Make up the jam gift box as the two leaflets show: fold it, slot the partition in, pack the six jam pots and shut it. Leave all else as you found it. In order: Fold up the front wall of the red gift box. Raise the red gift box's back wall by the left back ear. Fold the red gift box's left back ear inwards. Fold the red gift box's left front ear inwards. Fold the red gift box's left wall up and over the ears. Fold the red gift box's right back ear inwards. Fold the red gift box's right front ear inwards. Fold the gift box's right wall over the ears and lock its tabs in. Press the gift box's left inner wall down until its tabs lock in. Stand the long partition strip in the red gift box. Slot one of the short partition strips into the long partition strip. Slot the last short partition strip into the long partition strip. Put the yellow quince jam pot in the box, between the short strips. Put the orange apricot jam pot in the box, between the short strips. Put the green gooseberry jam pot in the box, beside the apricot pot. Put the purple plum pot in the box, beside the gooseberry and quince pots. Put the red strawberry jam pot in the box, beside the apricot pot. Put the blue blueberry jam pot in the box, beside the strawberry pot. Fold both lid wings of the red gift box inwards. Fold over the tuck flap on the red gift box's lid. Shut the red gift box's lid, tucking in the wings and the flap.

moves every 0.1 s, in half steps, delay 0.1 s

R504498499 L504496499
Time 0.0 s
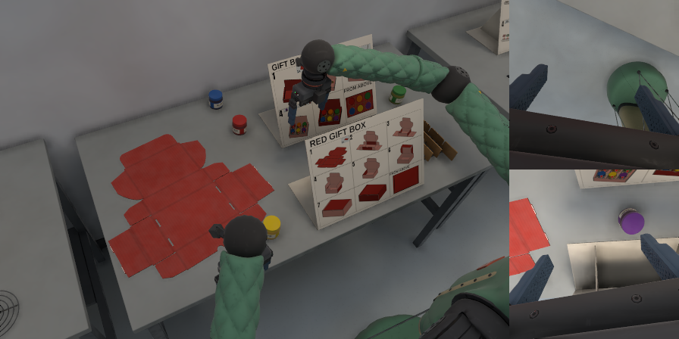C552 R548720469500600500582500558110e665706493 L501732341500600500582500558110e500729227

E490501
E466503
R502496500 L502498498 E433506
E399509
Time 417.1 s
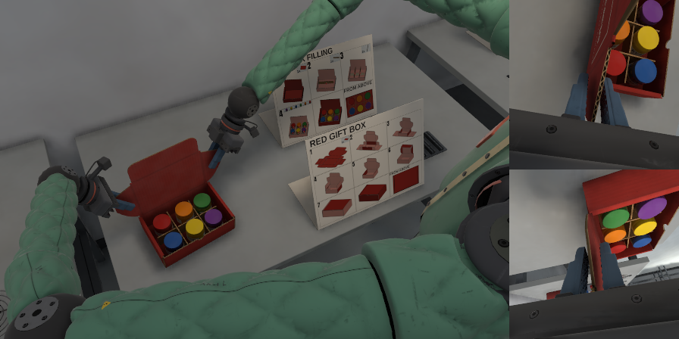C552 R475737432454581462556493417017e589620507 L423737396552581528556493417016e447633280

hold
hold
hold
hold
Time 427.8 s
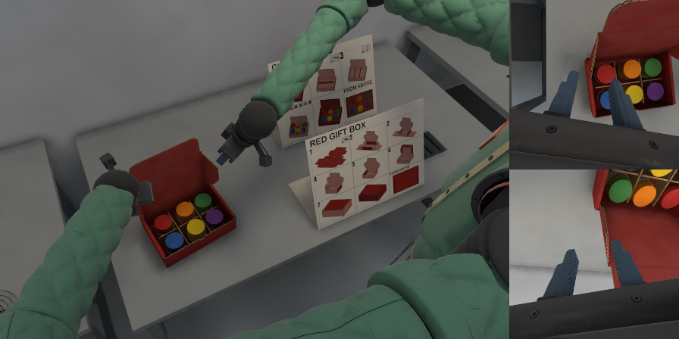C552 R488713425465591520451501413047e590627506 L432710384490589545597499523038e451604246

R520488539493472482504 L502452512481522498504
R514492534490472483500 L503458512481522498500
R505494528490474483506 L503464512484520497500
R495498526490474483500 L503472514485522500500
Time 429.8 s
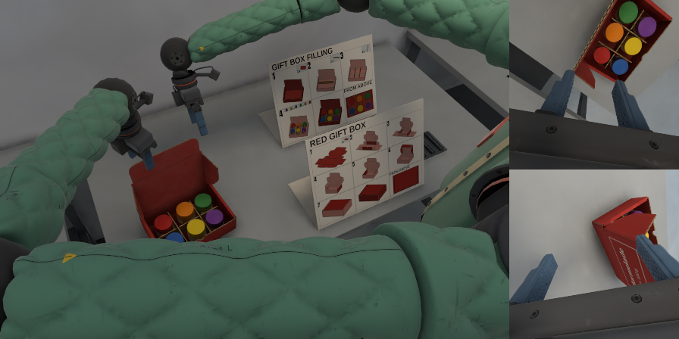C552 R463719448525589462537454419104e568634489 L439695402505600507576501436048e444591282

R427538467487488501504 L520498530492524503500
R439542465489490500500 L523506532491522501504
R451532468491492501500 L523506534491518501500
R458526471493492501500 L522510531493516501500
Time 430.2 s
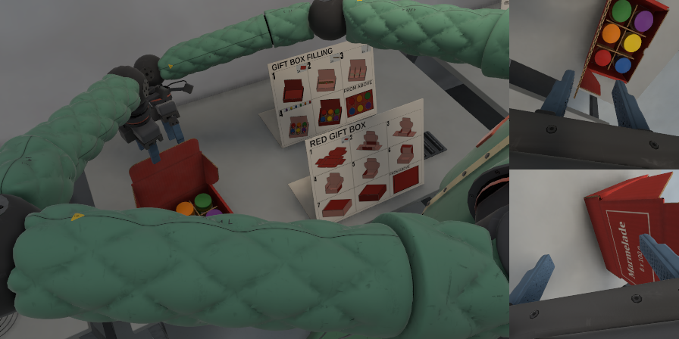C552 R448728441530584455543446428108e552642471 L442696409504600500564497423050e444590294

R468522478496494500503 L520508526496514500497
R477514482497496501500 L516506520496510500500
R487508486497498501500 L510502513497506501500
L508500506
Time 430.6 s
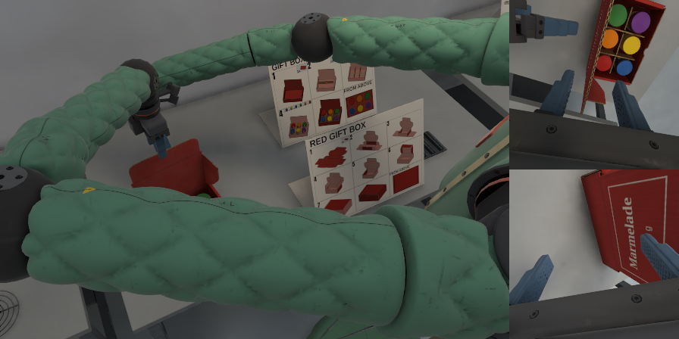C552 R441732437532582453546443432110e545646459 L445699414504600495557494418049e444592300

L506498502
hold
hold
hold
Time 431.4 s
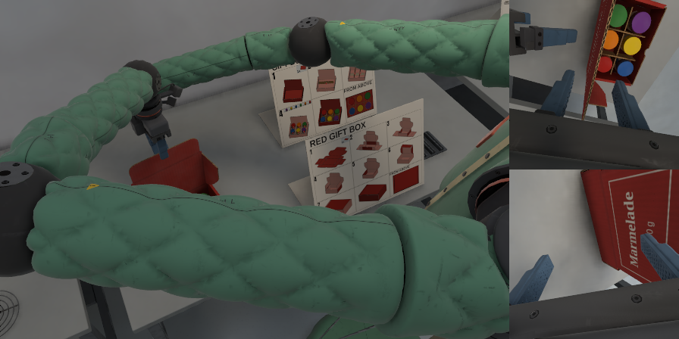C552 R440733436532582452546443432110e544646458 L446703414504600494556493418027e444594302

R504496500 L503540497500500500487
L505544493
L507542494e501532524
Re474512454 L505524498
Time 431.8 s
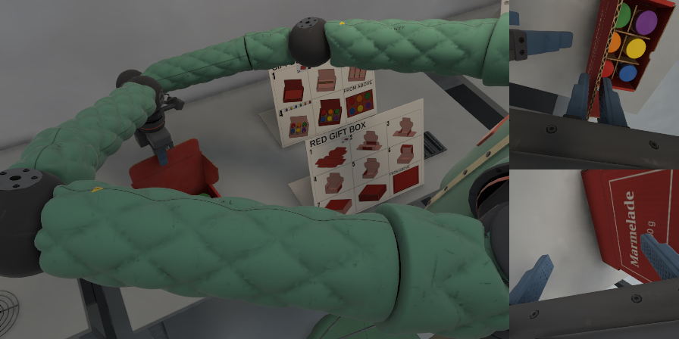C552 R440733436532582452546443432110e544645457 L446712413504600494556493418014e444599303

L504506500499500502500
hold
L502490501500500500486
Le501508518
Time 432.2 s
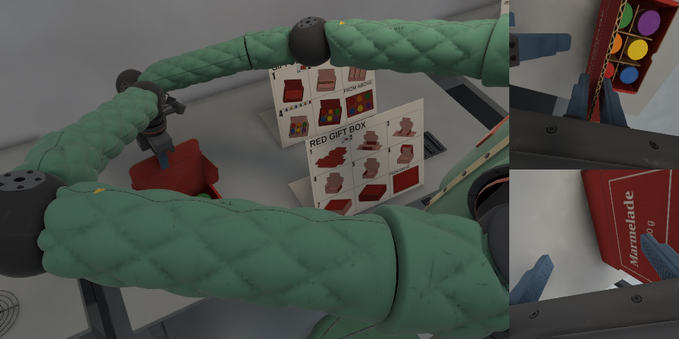C552 R440733436532582452546443432110e544646458 L446713413504600494556493418014e444600303

Re472512449
hold
hold
L504498502
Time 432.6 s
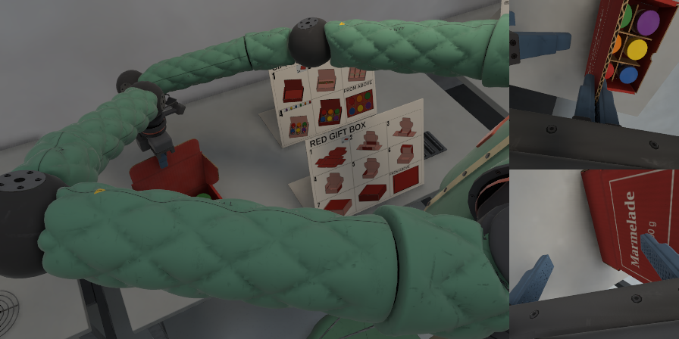C552 R440733436532582452546443432110e544646458 L446714413504600494556493418002e444600303

hold
hold
hold
L504498500503500503500
L504496500507500505500
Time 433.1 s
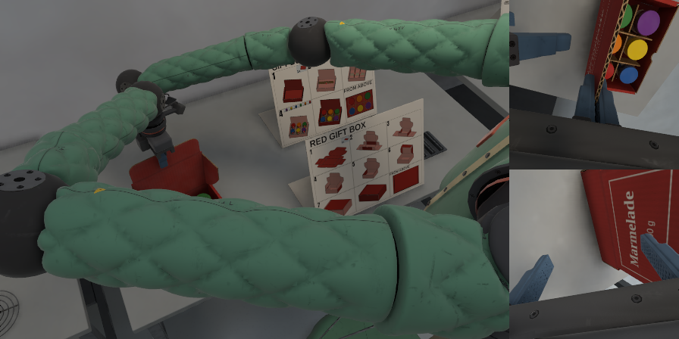C552 R440733436532582452546443432110e544646458 L446714413504600494556493418002e444599303

L504498500509500508500e501504498
Re473512451 L505498498515500511500
L504498495518500514500e498508480
L502498494523500516500
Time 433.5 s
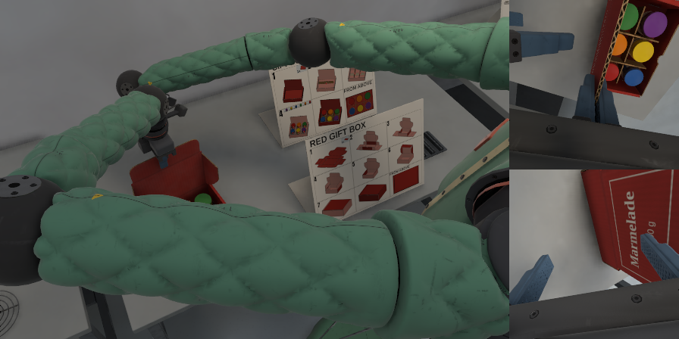C552 R440733436532582452546442432110e544645458 L446714413498600503556504418002e444598298

L505500493526500520500
L505500493530500521500
L507500494532500522500
L507500494532500522500
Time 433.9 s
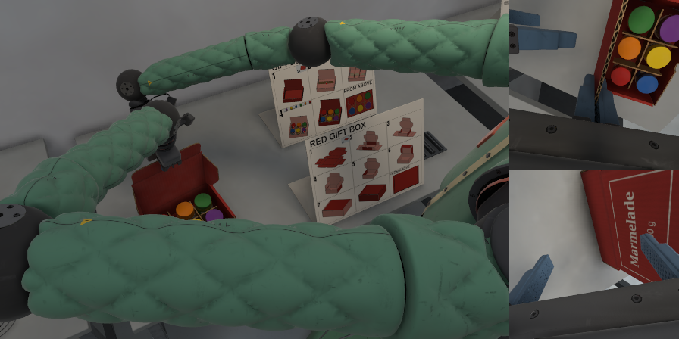C552 R440733436532582452546443432110e544646458 L447714411484596522554528421002e444600287

L509500495532502522500
L508500497533502520500
L509500495534502521500
L509500495534502521500
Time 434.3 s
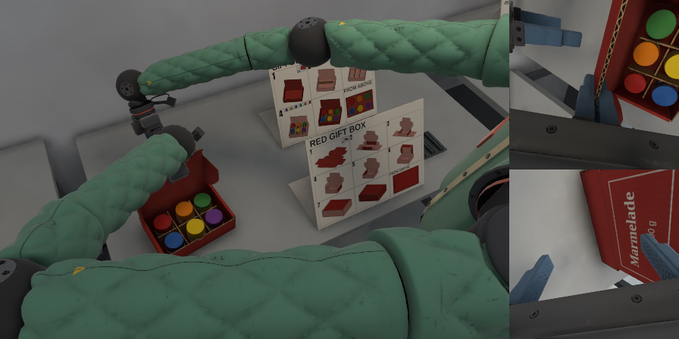C552 R440733436532582452546443432110e544646458 L448714410469585543548553430002e445610275

L507502494534500521500e511570453
L506502496534500523500
L507502499532502522500
L507502499532502522500
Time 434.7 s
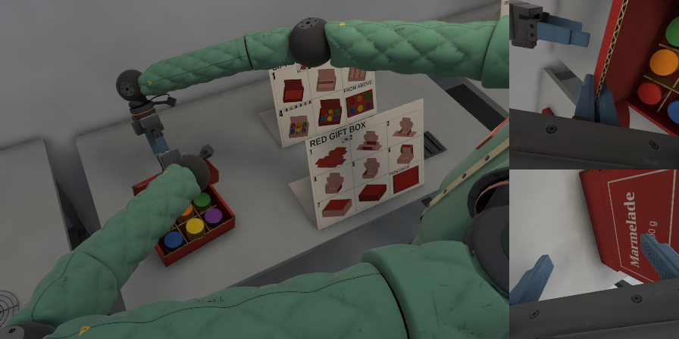C552 R440733436532582452546443432110e544646458 L449715408457566561537575445002e448625263

L506502496532500522500
L506502496533500520500
L503504497532500522500
L503504499532500522500e526568485
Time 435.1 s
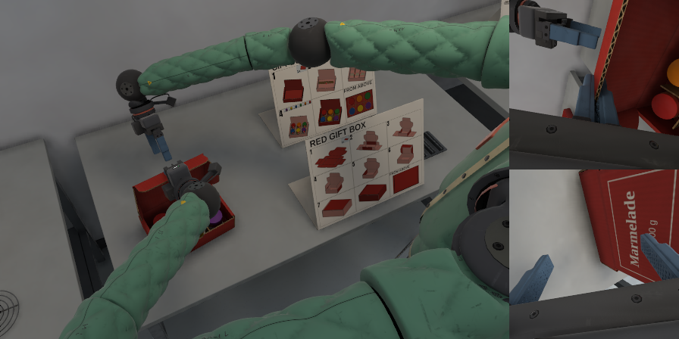C552 R440733436532582452546443432110e544646458 L450716408449543574524590464002e453640255

L503502499530500521500
L502502501530500521500
L504502500528500521500
L504502500528500521500
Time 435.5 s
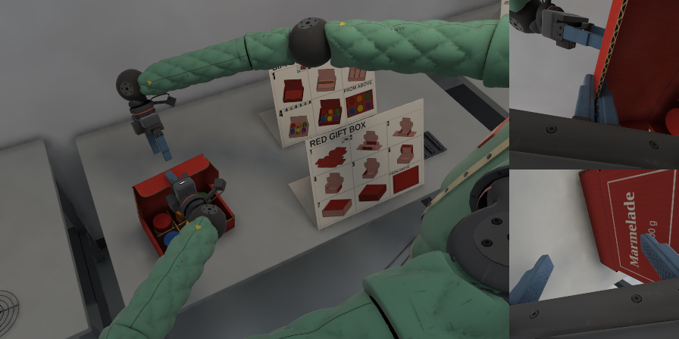C552 R440733436532582452546443432110e544646457 L450717407445517581510598485002e459653252

L504502500529500519500e514550517
L502502501531500520500
L502502501527500518500
L503500499523498516500
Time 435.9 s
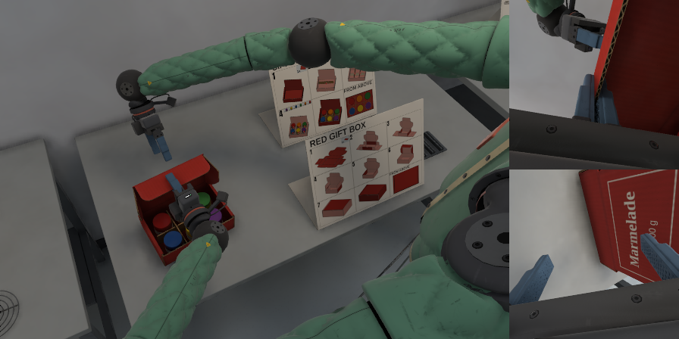C552 R440733436532582452546443432110e544646458 L450718407444492583496600506002e462662253

L503500499518498514500
L502498501515498511500
L503498503513498510500
L502496501510500507500
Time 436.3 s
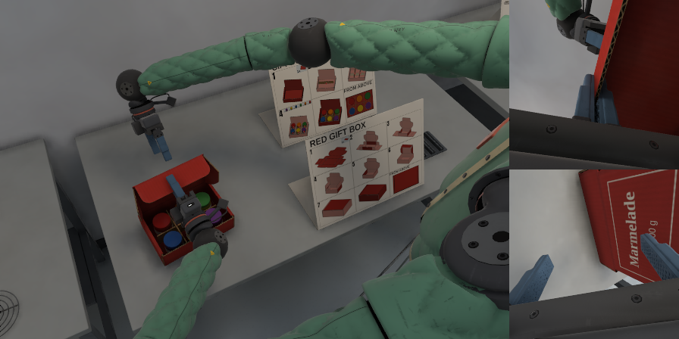C552 R440733436532582452546443432110e544646458 L450719407446477581487597519002e464667256

L504496502
hold
hold
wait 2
R506496496 L504494502494498498500e494492508
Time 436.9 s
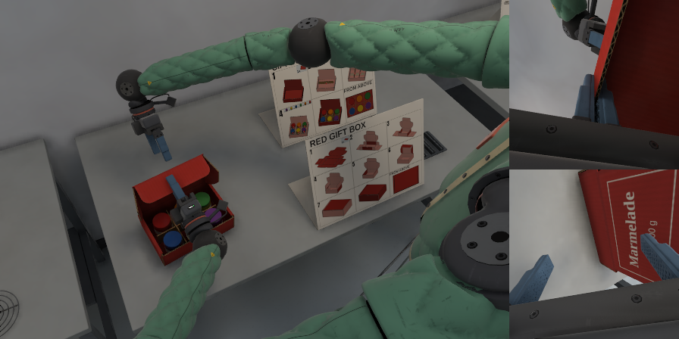C552 R440733436532582452546443432110e544646458 L450719407446474580485596522002e464668257

R507494494 L504494500488498493500
R508494492 L504492500481498488500
R507494490 L503492499477500484500
R506492485 L503490499473500482500
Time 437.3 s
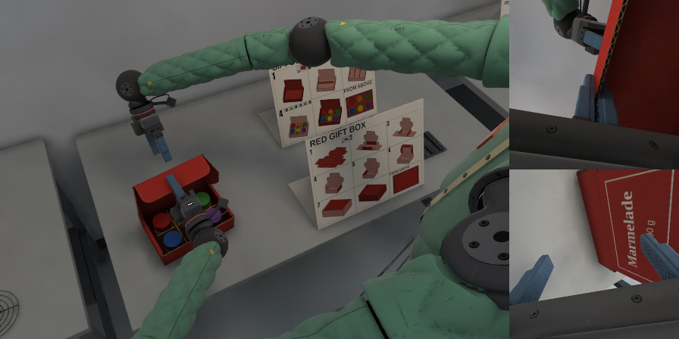C552 R440733435532582453546443432110e544646458 L450719407444488582493599510002e462662253

R506492481 L504490500473500482500e482460497
R507492479 L504490502473500482500
R505490478 L503490503471500481500
R506488481 L504490502471500481500
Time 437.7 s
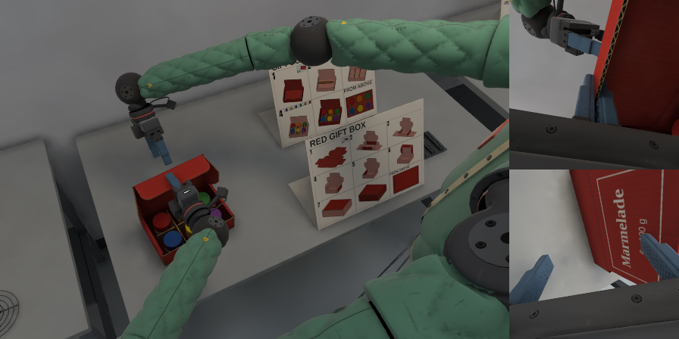C552 R441732431532582453546443432110e545646459 L450718407444514581508599488002e458652252

R506490481 L504490500471500481500
R506492485 L504492502477502484500
R507492488 L504492502484502487500e482462521
R507492490 L504494502487500490500
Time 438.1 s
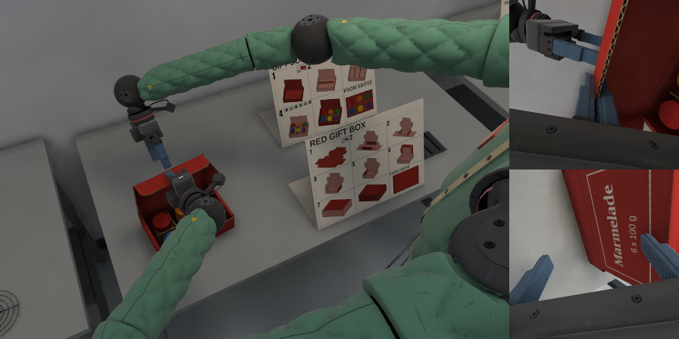C552 R441731427532582453546443432110e545645460 L450716407447538576521593468002e454642254

R505494493 L504494502492502494532
R504494495 L504496500497502497500
hold
hold
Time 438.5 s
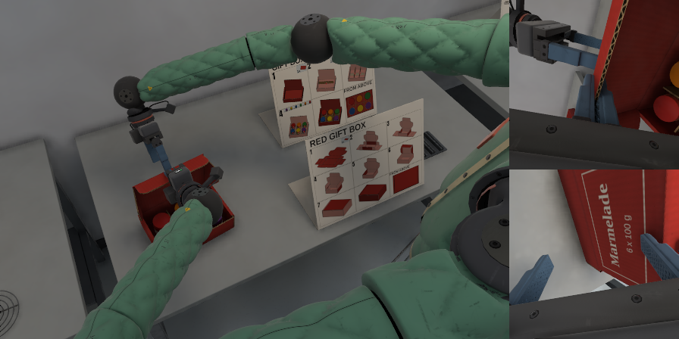C552 R441730426532582453546443432110e545645461 L450716407449544574525590464002e453639255

hold
hold
hold
hold
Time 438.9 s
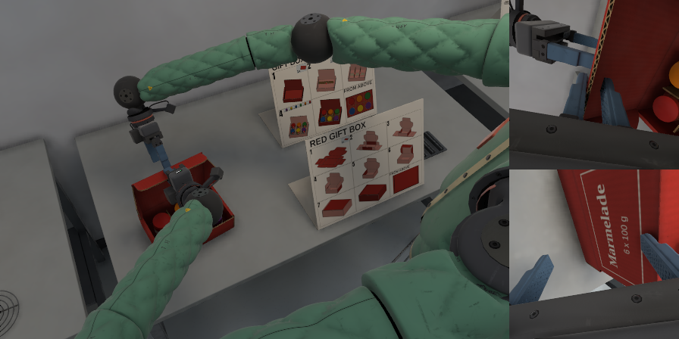C552 R441730426532582452546443432110e545645461 L450716407449544574525590464034e453639255

hold
L507492494
L513486486500500500504
L519480476
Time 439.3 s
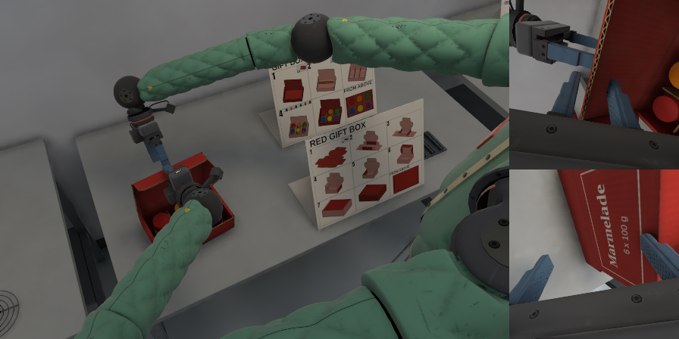C552 R441730426532582452546443432110e545645461 L451716406450544574525590464034e454639253

L524476464499500502505
L531472459
L535470454499498497503
L536476450500494489500e508482466
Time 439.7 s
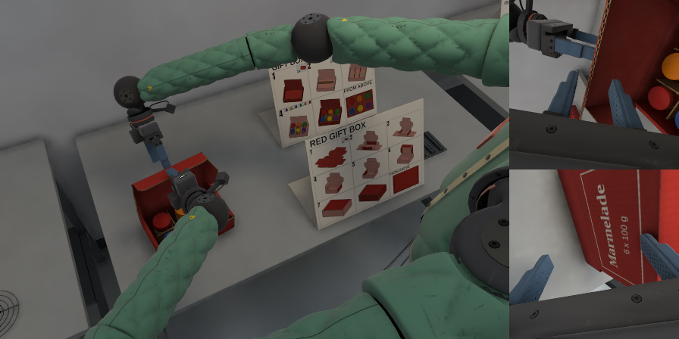C552 R441730426532582453546443432110e546645461 L456711399449544574524590463042e456636244

L536484452499488482504
L532490459499484476500
L528494464499482471503
L525496467499482471500
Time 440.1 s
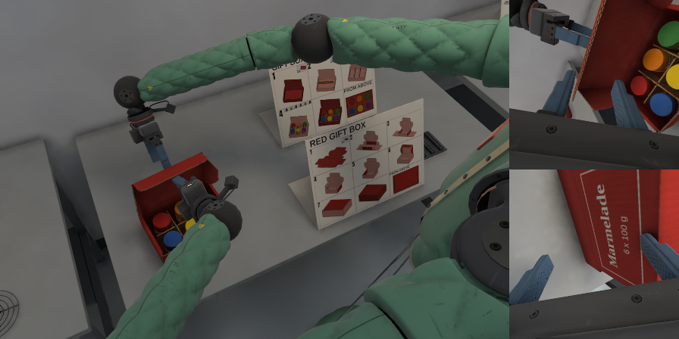C552 R441730426532582452546443432110e545645461 L462708388450552569541585466049e458633238

L523498471499482471503
L521500470499480471500
L520498474499482471503
L520498478499482471500e500486496
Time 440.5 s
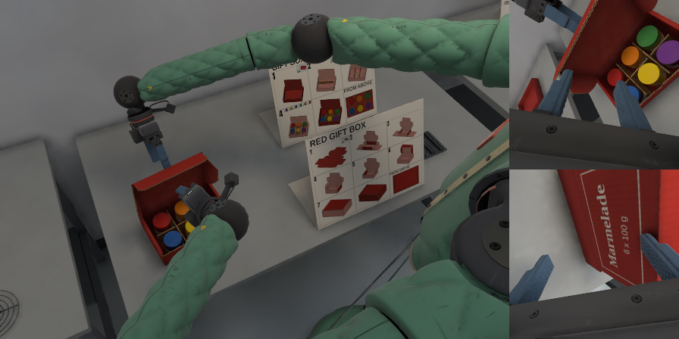C552 R441730426532582452546443432110e545645461 L467708382453563562563573473055e459632234

L519500480499482471504
L517500481499482471500
L515502485499480471503
L514500488499478471500
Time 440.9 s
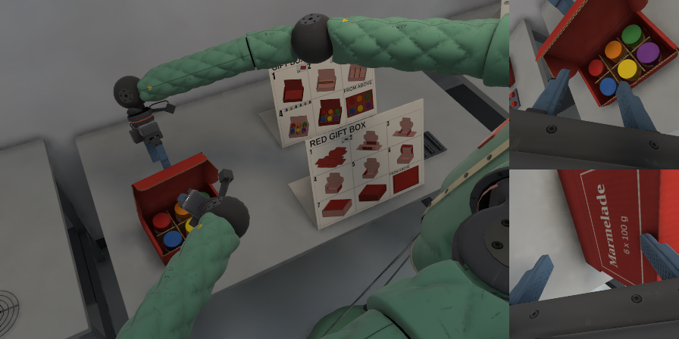C552 R441730426532582452546443432110e545645460 L470708377459572556580558483062e460630232

L513500490498478473503
L510504491499476478500
L511510494500474480504
L509514493500472480500
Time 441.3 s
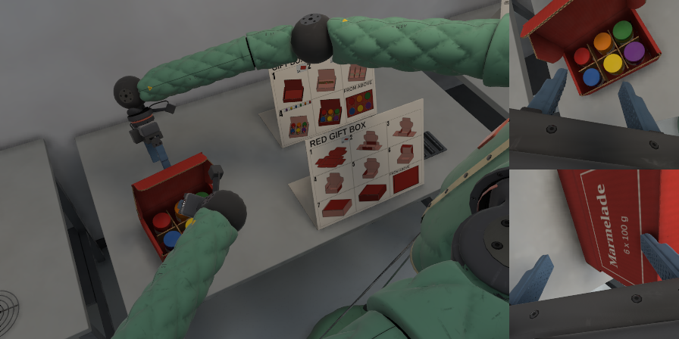C552 R441730426532582452546443432110e545645460 L472710375465580549591541499069e459630233

L509518493498472480503e491508520
L509524493498472480500
L510528496498472480503
L510530498497472481500
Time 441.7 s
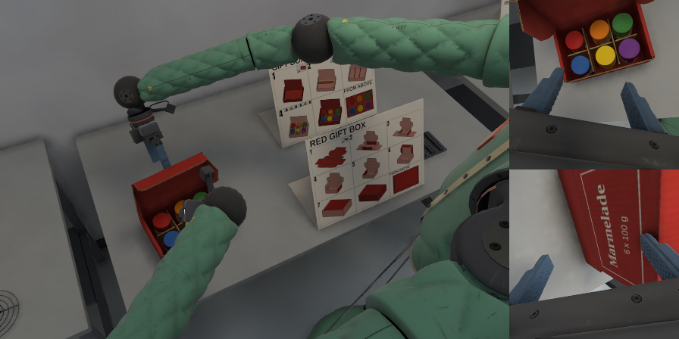C552 R441730426532582452546443432110e545645461 L473715374468585541595527518075e458633236

L510532498499472482504
L510534498500472480500
L510536496498472480500
L510534498499474482500
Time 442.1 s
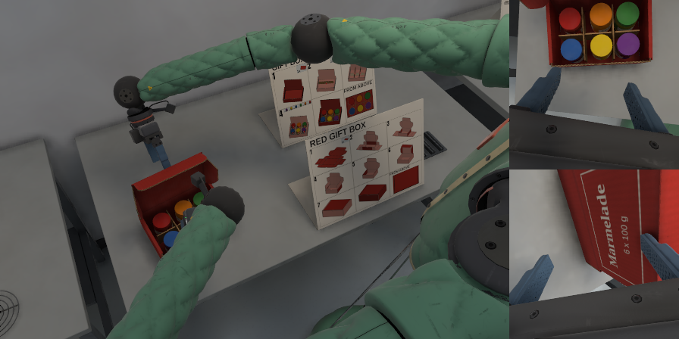C552 R441730426532582452546443432110e545645461 L474723373473590534592513538079e458638239

L511530500500478485504
L509526499499484487500e497510518
L507522499498486488500
L504516500499488493500
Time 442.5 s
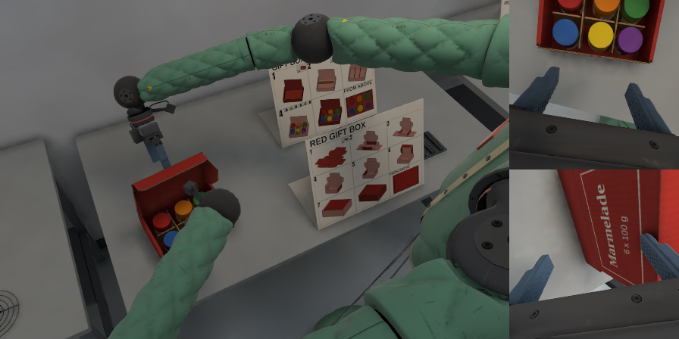C552 R441730426532582452546443432110e545645461 L476729373479593529586503551083e458641241

L504510502500492496500
hold
L504498500
L504496500500500500500
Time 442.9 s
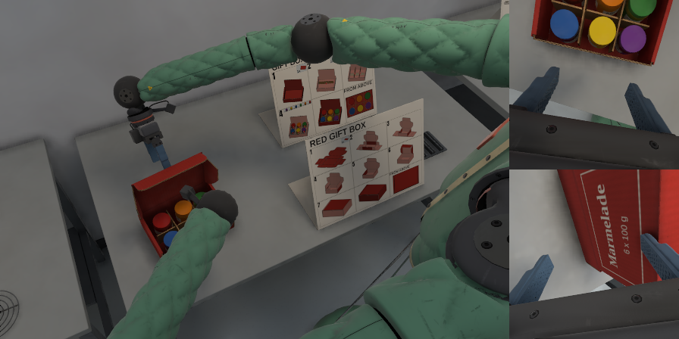C552 R441730426532582452546443432110e545645461 L476732373480594528583501556083e458642241

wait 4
R505496498
hold
hold
hold
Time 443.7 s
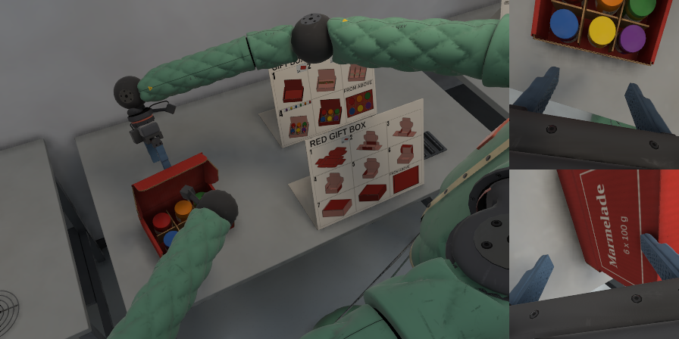C552 R441730425532582453546443432110e546645461 L476732373481594528583500556083e459642241

R507496499
R509498495
R511500494
R512500492
R513500490
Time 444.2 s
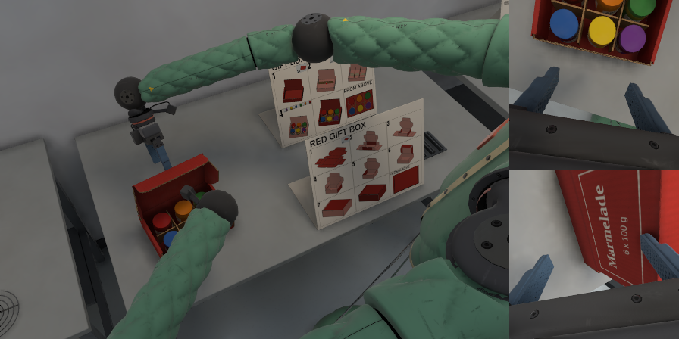C552 R443730424532582452546443432110e547645462 L476732373481594528583500556083e458642241

R511500489
R510500491
R510502491
R510502491
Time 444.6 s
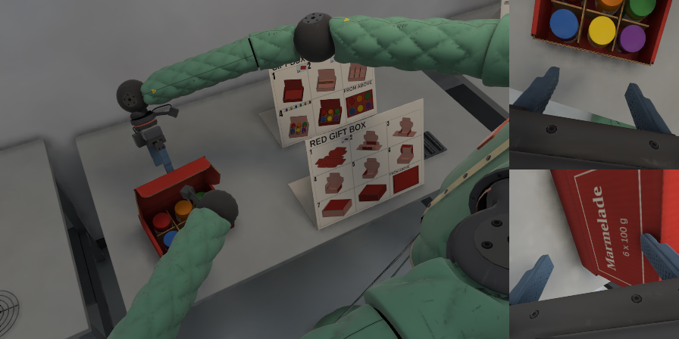C552 R444731422532582452546443432110e547646463 L476732373481594528583500556083e458642241

R510502491
R510502491502502501500
R510502491
R510502491
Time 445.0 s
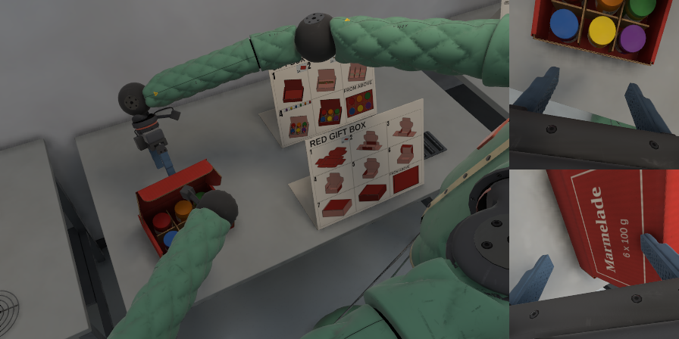C552 R445732420532582452545443431110e548647464 L476732373481594528583500556083e458642241

R508502491
R508502491
R510502491
R510502491
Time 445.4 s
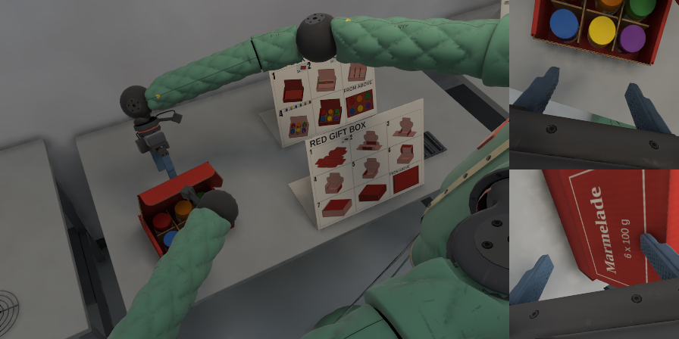C552 R446733419532582452545443432110e549647465 L476732373481594528583500556083e459642241

R510504491
R509502493
R509504493
R509504493
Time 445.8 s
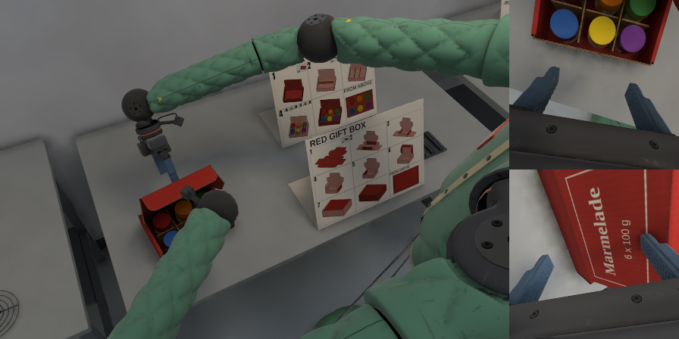C552 R448734417532582452545443432110e550648465 L476732373481594528583500556083e458642241

R510504491
R510506491
R510508491
R504496502500500500500
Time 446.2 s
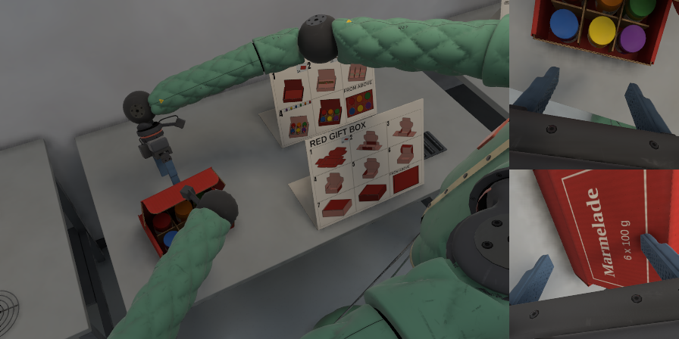C552 R449734415532581452545442432110e550649465 L476732373481594528583501556083e458642241

R500496504502500501500
hold
R504496500
hold
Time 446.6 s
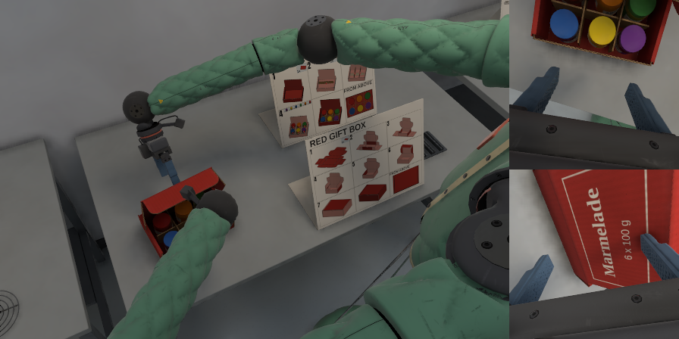C552 R448734416532581452545442432110e550648465 L476732373481594528583500556083e458642241

hold
R504498502501498503500 L500498500504500502505
L496500498507500505504
L493500497509500508500
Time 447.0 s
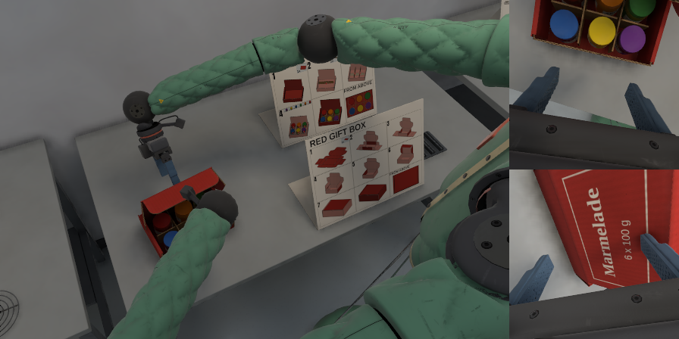C552 R448734416532582452545443432110e550648465 L475732373480593530583500556086e459642240

L488502497513500510500
L482504497517500512500
L479506498519500512506
L473506502523500516500
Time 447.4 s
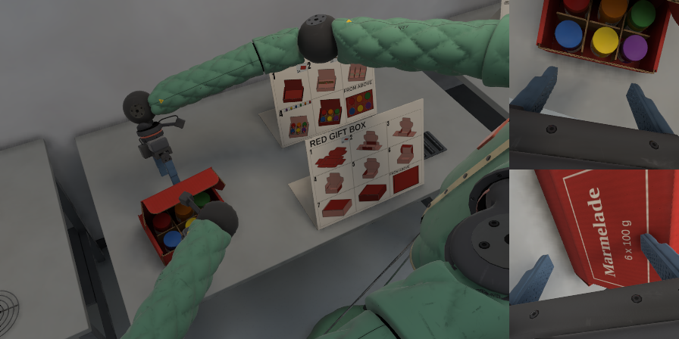C552 R448734416532582452545443432110e550648465 L472733372473588539583501556087e462643234

L469506502527500518510
L467504501529500519500
L466504503529500519500
L465504505528500521500
